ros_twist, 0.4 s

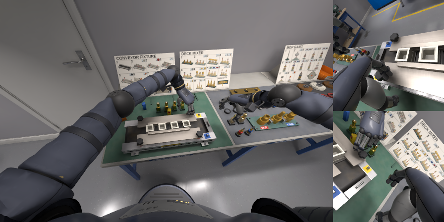R 474 -306 173, 1 0 -100, 91 42 0, 68, tips 15 5 124, 23 89 125, 7 88 126, -10 40 66, -21 39 60. L 550 -101 106, 0 0 -100, 64 76 0, 42, tips 15 -17 125, 24 -76 125, 10 -73 124, -10 -40 66, -22 -39 60. Base. Head 0 50. Camera 125 3 603, 64 0 -77, 0 -100 0

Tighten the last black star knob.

right_twist: {linear: {x: 0.000, y: 0.000, z: 0.000}, angular: {x: 0.00, y: 0.00, z: 0.00}}
right_gripper: {position: 0.068}
right_thumb: {thumb_x: 0.000, thumb_y: 0.000, thumb_z: 0.000}
right_index: {index_x: 0.000, index_y: 0.000, index_z: 0.000}
right_middle: {middle_x: 0.000, middle_y: 0.000, middle_z: 0.000}
right_ring: {ring_x: 0.000, ring_y: 0.000, ring_z: 0.000}
right_little: {little_x: 0.000, little_y: 0.000, little_z: 0.000}
left_twist: {linear: {x: 0.027, y: -0.023, z: -0.001}, angular: {x: 0.00, y: 0.00, z: 0.00}}
left_gripper: {position: 0.042}
left_thumb: {thumb_x: 0.000, thumb_y: 0.000, thumb_z: 0.000}
left_index: {index_x: 0.000, index_y: 0.000, index_z: 0.000}
left_middle: {middle_x: -0.003, middle_y: -0.007, middle_z: 0.002}
left_ring: {ring_x: 0.000, ring_y: 0.000, ring_z: 0.000}
left_little: {little_x: 0.000, little_y: 0.000, little_z: 0.000}
cmd_vel: {linear: {x: 0.001, y: 0.000}, angular: {z: 0.000}}
head: {pan: 0.00, tilt: 0.00}
